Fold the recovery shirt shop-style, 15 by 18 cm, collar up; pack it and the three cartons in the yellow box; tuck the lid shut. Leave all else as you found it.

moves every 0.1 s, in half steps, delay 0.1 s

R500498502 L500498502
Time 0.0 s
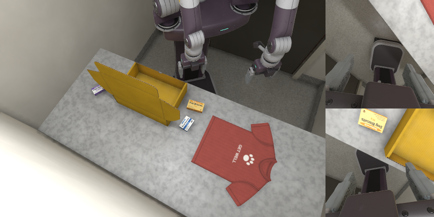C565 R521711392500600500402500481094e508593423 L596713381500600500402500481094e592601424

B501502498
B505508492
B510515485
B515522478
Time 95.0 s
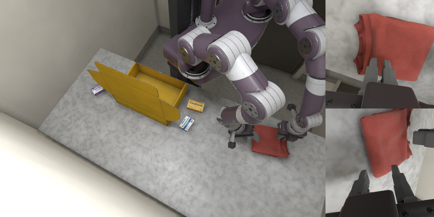C565 R588744320563574479573433486044e562635316 L620744320500600500403500524012e610631361

R496510526505498482500 L496522494
R499512516501498482500 L498522496500500500500
R501512510497500484500 L498520498
R502516504495500486500 L498518500
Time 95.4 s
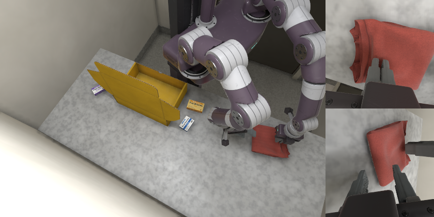C565 R587747325574565483563424484048e556645314 L619749318500600500403500524006e610636360

R504518500495500490500 L500518504
R508514499498500494503 L500514504
R514508501498500496500 L500512502500500500497
R514504499498500498495 L500508502
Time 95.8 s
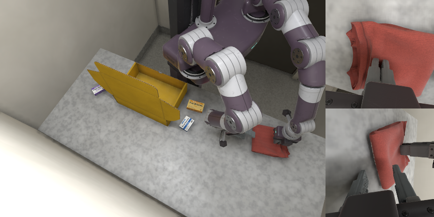C565 R588751325579558481557419486051e554653314 L619753318500600500403500524006e610641360

R510502501 L500502504498500500508
R506502502 L500500504
hold
L500498502500500500497
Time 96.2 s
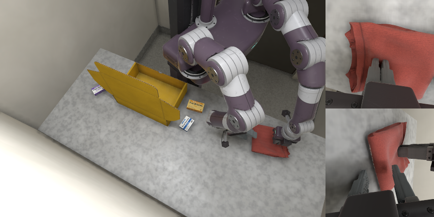C565 R590752325579558481556418487046e556654315 L619755318499600500403500524006e610642360

hold
L500498502500500500508
hold
hold
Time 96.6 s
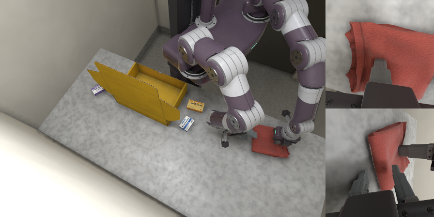C565 R590752324579558481556418487046e556654315 L619755318499600500403500524000e610642360

L500498504500500500497
hold
L500498502500500500506
hold
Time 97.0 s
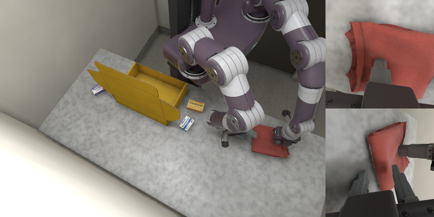C565 R590752324579558481556418487046e556654315 L619755318499600500403500524000e610642360

hold
R504498502
R506498500
R510498499
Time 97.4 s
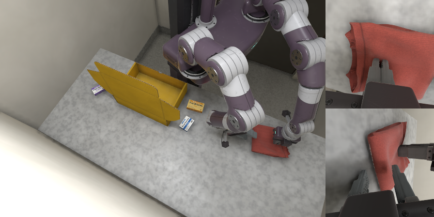C565 R591752324579558481556418487046e556654315 L619755318499600500403500524005e610642360

R514500499 L498498502
R518500499
R520500499 L500500502
R520500499
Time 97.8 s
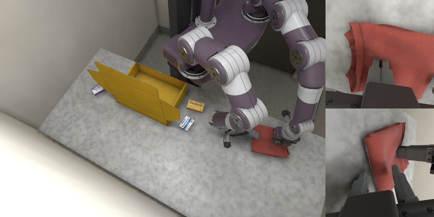C565 R593752324579558481556418487046e559653316 L618755318500600500403500524005e610642360

R522500498
R522500498
R520500499500500498500 L500500502
R520500497
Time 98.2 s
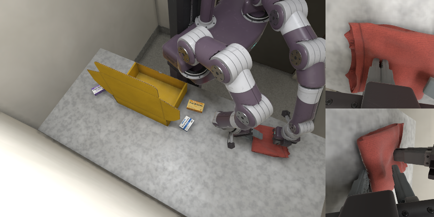C565 R597752323579558481556418487046e563653318 L619755318500600500403500524005e610642360

R520500497
R516500497
R510500499
R506500500
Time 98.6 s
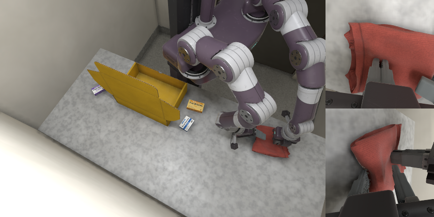C565 R600752322579558481556418486046e565652320 L619755318499600500403500524005e610643360

L500500504
R504500502
hold
L500498502
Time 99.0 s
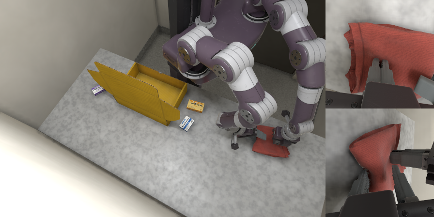C565 R601752322579558481556418486046e565652320 L619755318500600500403500524005e610643360

R502500502500500498490
R504500502
R508498499500500500479
R506496502
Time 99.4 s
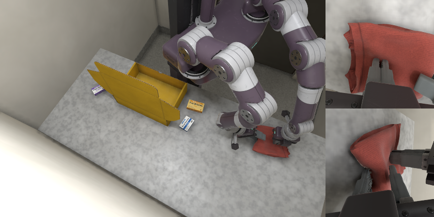C565 R601752322580557481556418486036e565652320 L619755318500600500403500524005e610643360

R502496504498500500490
R502498502
R504498502500500500493
R504496502
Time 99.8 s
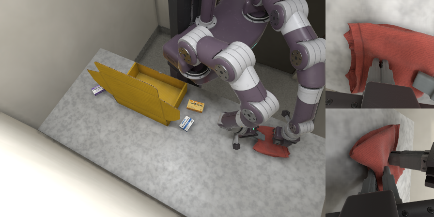C565 R602752322580557480556418487015e566652320 L619755318499600500403500524005e610642360

R504496502500500500497
hold
hold
hold
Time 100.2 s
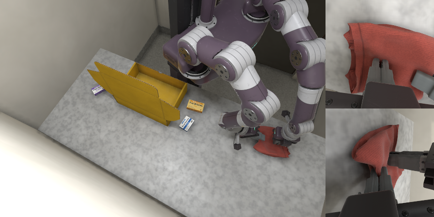C565 R603751322579557481556418487006e567651321 L619755318499600500403500524005e610642360

L500496502
R500498502500500500506 L500492502
R498498502 L502488500
R496496502 L504484500
R494494502 L502476500498500500500
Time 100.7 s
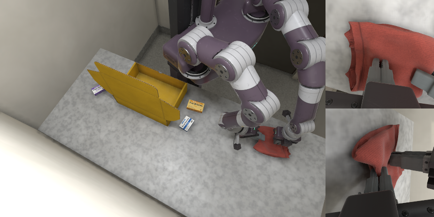C565 R603751322579558481556418486006e567651321 L619754318499600500403500524005e610641360

R494494502 L502470502
R494492504 L503466508
R494490504 L505462514502500500505
R496488504 L509460519
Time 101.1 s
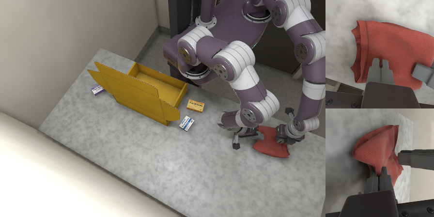C565 R602750322579558481556418486006e566650320 L620747318499600499403500524005e610635360

R498484504 L514460525
R502478502502500502500 L521462537502500500503
R504470500502500504500 L526464548502500500506
R504466502502500506500 L526468558500500500500
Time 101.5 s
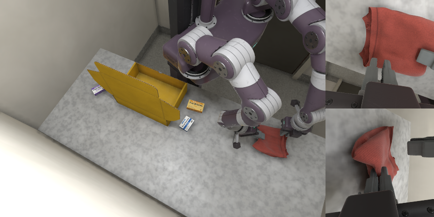C565 R601747322579558481556419486006e566647320 L623740323500600500403500524012e612625362

R504464502502500506500 L527472566500500500504
R506464502500500506500 L525474566
R506464502501500508500 L521476563
R508468497499500508500 L514478555
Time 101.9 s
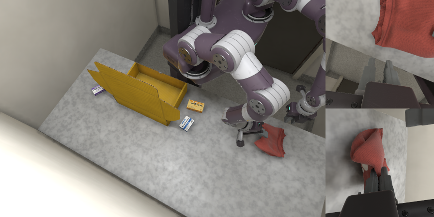C565 R602740322576562482560422485006e568637321 L629734336500600499403500524019e617614368

R510472495497500510500 L509480547500500500504
R511472489493500515500 L507482544
R513472485489502519500 L507484542
R515472487490504523500 L505484540
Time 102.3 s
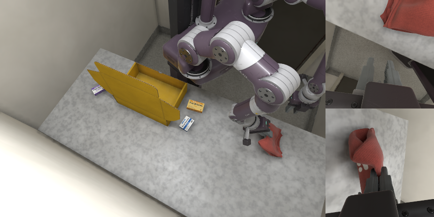C565 R605733320570569479568427487006e570626325 L631729348500600499403500524023e620607373

R513472489492506525500 L503484536502500500504
R510470495494508525500 L502484534
R508472503498508524500 L500486532
R503476512502506526500 L500488528
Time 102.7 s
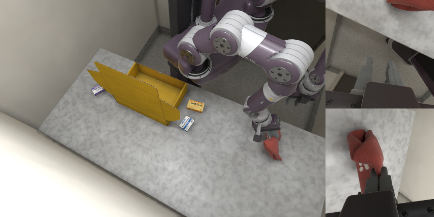C565 R607727317557577473578438488006e574614333 L632726355500600499403500524027e622603376

R499482516506506526500 L500490524500500500504
R493490517510504523500 L498490522
R487496515514500521500 L497488520
R487498513514500521500 L497488518
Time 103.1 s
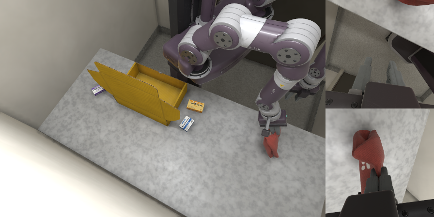C565 R607724321539589475588456482006e576604340 L632724361499600499403500524031e623600379

R493494509512500521500 L497490518502500500503
R496490506512500521500 L497490520
R500488504511500519500 L497490518
R504484502511500517500 L497490516
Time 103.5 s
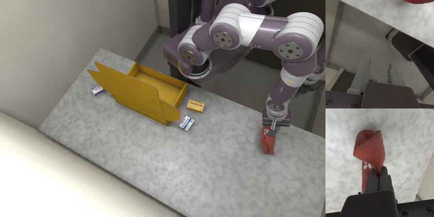C565 R606722322525596484594472479006e576601341 L632721364500600500403500524034e623597381

R506480500511498517500 L497490514500500500504
R510476495511500517500 L497492514
R512474493509502517500 L499492512
R512474495509500515500 L499492508
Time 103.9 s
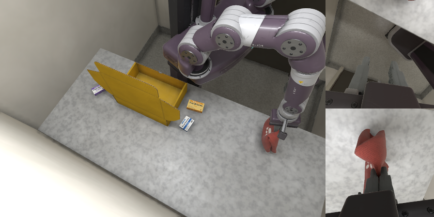C565 R608718321512599492596486477006e576598341 L632720367499600500403499524038e623595383

R510476497509500513500 L496494506
R508480495507500512500 L496496506
R506482496505500510500 L498496504500500500505
R504488498504500506500
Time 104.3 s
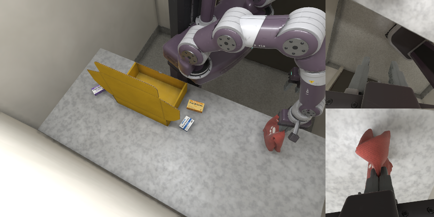C565 R610713320502600498597497477006e576597341 L632719368499600500403500524040e623594384

R502492500502500504500 L498498500500500500497
hold
hold
hold
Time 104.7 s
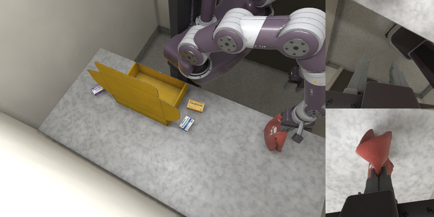C565 R611712320500600500597500476006e577597341 L632719368499600500403499524040e623594384

hold
hold
hold
hold
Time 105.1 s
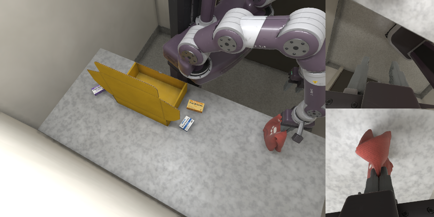C565 R611712320500600500597500476006e577597341 L632719368499600500403499524040e623594384

hold
hold
R498498502500504500500
R496496502500506500500 L500498502500498500505
R494494504500510500500 L502496506500496500500
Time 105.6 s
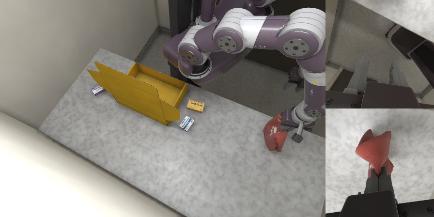C565 R611712320500600500597500476006e577597341 L632719368499600500403499524040e623594384

R494492504500516500500 L505496508500492500500
R492488507500522500500 L507494512500490500500
R493486509500526500500 L509492513500488500500
R493486511500528500500 L509492513500486498500
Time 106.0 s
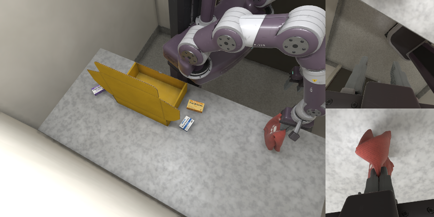C565 R610711321500600500593500464006e576596342 L633718370499600500402499518045e624593385

R491484511500532502500 L509492515500486498503
R489484511500532500500 L511492515500486500500
R489484511500532500500 L511494515500486500500
R491484513500534500500 L511492515500486500500
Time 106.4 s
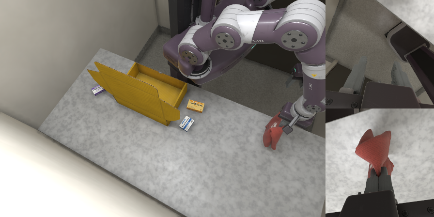C565 R608708323500600499582500443006e574593343 L636717373500600500400500508048e625592388

R491484513500534500500 L511492515500484500505
R489486511502532500500 L511492513500484500500
R489484511502532500500 L511492513500486500500
R489484511500532500500 L511492513500486500500
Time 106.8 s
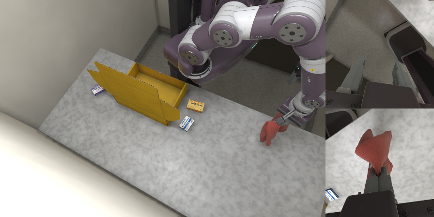C565 R606705325500600500565500424006e572590345 L638715376499600500400499496053e627590391

R489486511500532500500 L511492515500486500505
R489486511500534500500 L511492515500486500500
R491484509500534500500 L511492517500484500500
R489484511500532502500 L509492517502484500500
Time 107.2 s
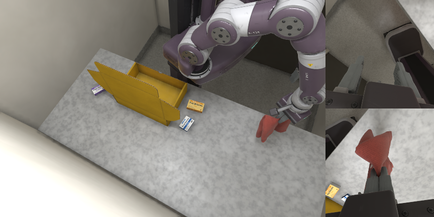C565 R604702327500600500544499410006e570587347 L641714378499600499401499485058e629589394

R489484511500532500500 L509492515502486500504
R491484511500532500500 L511492513500486498500
R491486511500534500500 L511492511500486498503
R491484511500534500500 L511492513500486500500
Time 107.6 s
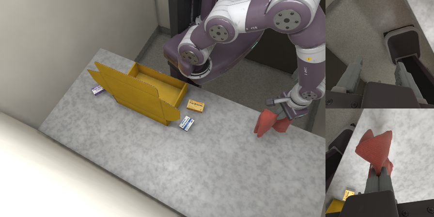C565 R602699329500600500520500402005e567584349 L644712382500600500404499474062e631588396

R489484511502532500500 L511492513500484500500
R489486511502532500500 L511492515500484500500
R491486511500532500500 L509492515500486500504
R491486509500532500500 L509492515500486500500
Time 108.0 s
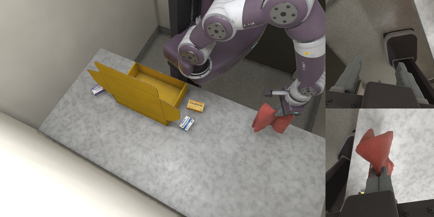C565 R601696331500600500495500400005e565581351 L647711384499600499407499463065e632587399

R489486509500534500500 L511492515500486500503
R489484511500534500500 L511492513502486500500
R491484513500532500500 L509494513502484500500
R491484511500532500500 L509494515500484498500
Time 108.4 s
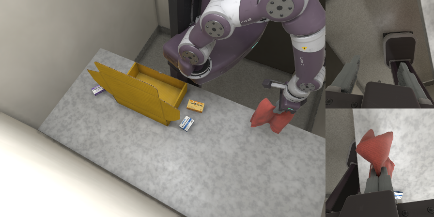C565 R599693333500600500473500404005e562579353 L649710387499600499411499454072e633586402

R491484509500532500500 L511492515500486498504
R489484511500534500500 L511492515500486500500
R489484511500534500500 L511492513500486500500
R489484511502530500500 L511492513500486500500
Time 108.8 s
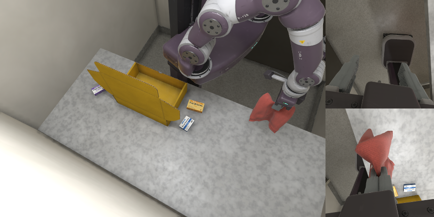C565 R597689335500600499447499416005e559577355 L652708391499600500418499443076e634585405

R489486511502526500500 L509492511500488500504
R490490507500522500500 L505494510500490500500
R492492505500518500500 L503494508500492500500
R494494504500512500500 L502496506500494500500
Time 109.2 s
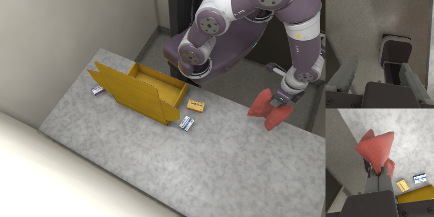C565 R595687337500600500430500428005e557575357 L655707393499600499424499435080e635584407

R496496504500508500500 L502498504
hold
L498498502
R498498500
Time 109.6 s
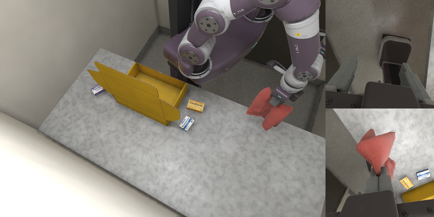C565 R595686338500600500426500433005e556574357 L656707394499600499426499433080e636584408

hold
hold
R498498500
B499500498
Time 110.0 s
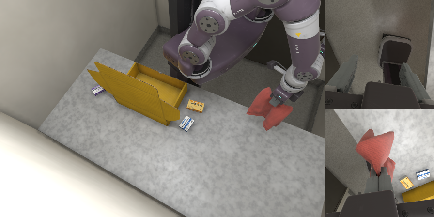C565 R595686338500600500426500433005e556574357 L656707394499600499425499433080e636584408

B496502489
B491505476
B487508463
B483511452
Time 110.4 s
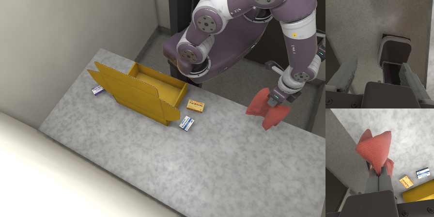C565 R592686338500600500423500436005e553574359 L654707391499600500423499436080e635584407

B479514442
L500498502 B477516435
B475516429
B474517426
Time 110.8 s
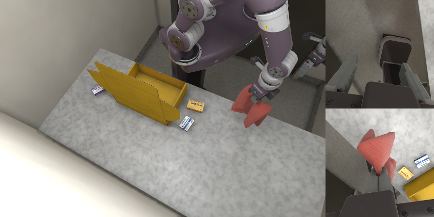C565 R576686342500600500414500450005e542574369 L647706385499600500413499450080e630584403

B474517426
B476517429
B477516434
B479514441
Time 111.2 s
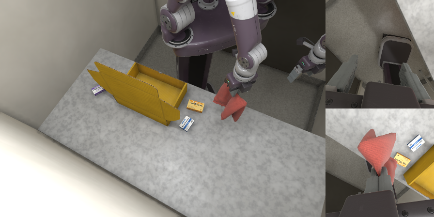C565 R559686350500600500405500468005e530574385 L637706377499600500405499468080e624584397

B482511450
B487508461
B491506474
B495503487
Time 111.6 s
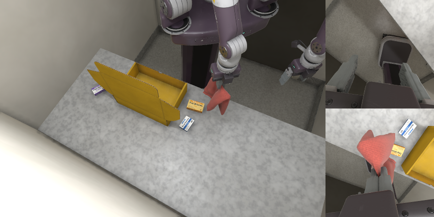C565 R546686360500600500401500486005e524574397 L628706373499600500401499486080e619584395

B498499492
B498493486
B496487473
L492496503500500498500 B493481459
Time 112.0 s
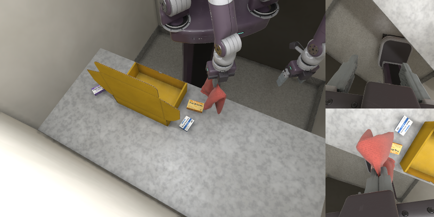C565 R542686361499600500401499490005e521574399 L624707370499600500401499490080e615584394

B490477448
B488473439
B487470432
B487468428
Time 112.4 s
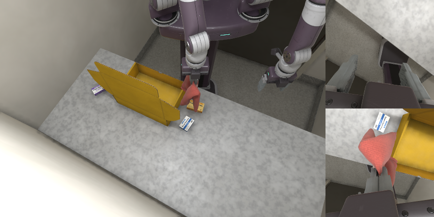C565 R517686367500600500400500505005e503574408 L600707363499600500400499505080e595584388

B486468427
L498498502 B486468428
B487470431
B489472437
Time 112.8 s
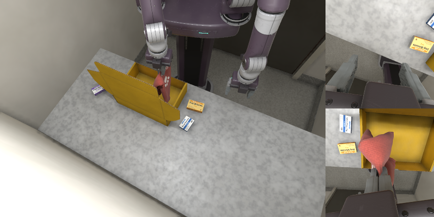C565 R484686381500600500404500527005e480574424 L564707359500600500404499527080e565584384

B490476447
B492481458
B495487470
B497493483
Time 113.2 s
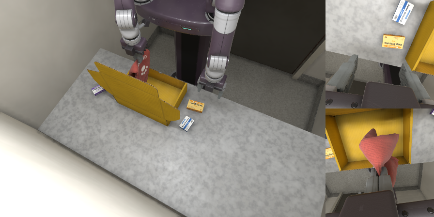C565 R462686397500600500409500542005e465574440 L537706363500600500410500543080e543584386

hold
hold
hold
hold
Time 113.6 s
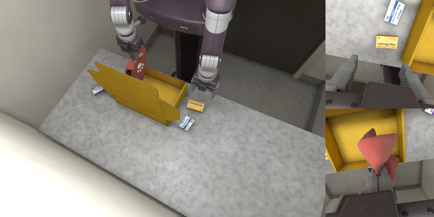C565 R459686400500600500411500545005e463574443 L533707363500600500411499546080e539584387

hold
hold
hold
hold
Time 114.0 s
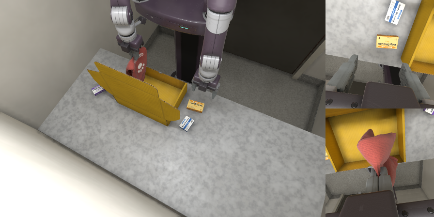C565 R459686400500600500411500545005e463574443 L533707363499600500411499545080e539584387

hold
hold
hold
hold
